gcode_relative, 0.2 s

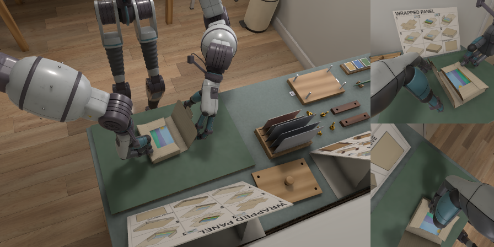R 632 -66 60, -3 71 -70, 8 -70 -71, 0, tips 30 55 100, 26 60 154, 9 55 93. L 568 109 79, 3 -47 -88, -100 -1 -3, 114, tips 22 9 153, 29 -125 155, 6 -125 154. Base. Camera 1029 -133 940, -46 22 -86, 30 95 8

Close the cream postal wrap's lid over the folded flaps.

T2 G91 G1 X3.0 Y-19.6 Z6.9 A4.0 B-4.1 C-12.2 S111.6
T2 M100 (index) 0.7 -1.3 -0.2
